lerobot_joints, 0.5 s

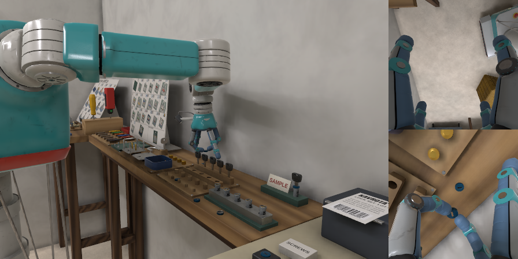R joints 78 49 -79 82 85 -78 75, 547 -244 44, 6 -3 -100, 89 -44 7, 11, tips 0 -13 111, 83 0 119, 0 12 111, -87 0 116. L joints 70 126 -63 123 -65 86 -49, 270 502 236, 0 0 -100, 42 -91 0, 126, tips 0 73 123, 73 0 123, 0 -73 123, -73 0 123. Torso joints 406. Base. Camera -240 -864 294, 75 64 -18, 65 -76 0
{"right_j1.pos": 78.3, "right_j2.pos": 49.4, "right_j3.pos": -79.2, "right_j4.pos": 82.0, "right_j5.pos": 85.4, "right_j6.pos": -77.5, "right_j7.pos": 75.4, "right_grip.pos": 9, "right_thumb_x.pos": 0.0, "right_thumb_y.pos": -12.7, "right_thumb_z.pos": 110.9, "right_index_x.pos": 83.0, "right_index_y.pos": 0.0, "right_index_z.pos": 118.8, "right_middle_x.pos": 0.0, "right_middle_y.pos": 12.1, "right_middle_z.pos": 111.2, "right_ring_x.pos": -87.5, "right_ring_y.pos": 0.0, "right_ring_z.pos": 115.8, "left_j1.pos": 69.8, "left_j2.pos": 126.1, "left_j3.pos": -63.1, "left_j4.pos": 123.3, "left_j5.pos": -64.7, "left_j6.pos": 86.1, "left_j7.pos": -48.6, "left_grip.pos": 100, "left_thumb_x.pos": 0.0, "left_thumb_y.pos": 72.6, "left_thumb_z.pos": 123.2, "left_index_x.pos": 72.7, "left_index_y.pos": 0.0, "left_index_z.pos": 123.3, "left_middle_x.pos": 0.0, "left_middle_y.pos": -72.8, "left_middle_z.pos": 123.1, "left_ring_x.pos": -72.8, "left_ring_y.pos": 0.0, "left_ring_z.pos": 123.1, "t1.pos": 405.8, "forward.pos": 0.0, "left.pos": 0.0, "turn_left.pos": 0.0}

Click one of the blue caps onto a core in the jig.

{"right_j1.pos": 77.5, "right_j2.pos": 68.2, "right_j3.pos": -76.8, "right_j4.pos": 99.8, "right_j5.pos": 91.2, "right_j6.pos": -78.6, "right_j7.pos": 81.4, "right_grip.pos": 0, "right_thumb_x.pos": 0.0, "right_thumb_y.pos": -8.9, "right_thumb_z.pos": 108.5, "right_index_x.pos": 86.3, "right_index_y.pos": 0.0, "right_index_z.pos": 116.4, "right_middle_x.pos": 0.0, "right_middle_y.pos": 6.3, "right_middle_z.pos": 107.1, "right_ring_x.pos": -87.8, "right_ring_y.pos": 0.0, "right_ring_z.pos": 115.6, "left_j1.pos": 70.0, "left_j2.pos": 126.1, "left_j3.pos": -63.1, "left_j4.pos": 123.2, "left_j5.pos": -64.6, "left_j6.pos": 86.3, "left_j7.pos": -48.6, "left_grip.pos": 100, "left_thumb_x.pos": 0.0, "left_thumb_y.pos": 72.7, "left_thumb_z.pos": 123.1, "left_index_x.pos": 72.4, "left_index_y.pos": 0.0, "left_index_z.pos": 122.7, "left_middle_x.pos": 0.0, "left_middle_y.pos": -72.8, "left_middle_z.pos": 123.1, "left_ring_x.pos": -72.8, "left_ring_y.pos": 0.0, "left_ring_z.pos": 123.1, "t1.pos": 404.3, "forward.pos": 0.0, "left.pos": 0.0, "turn_left.pos": 0.0}
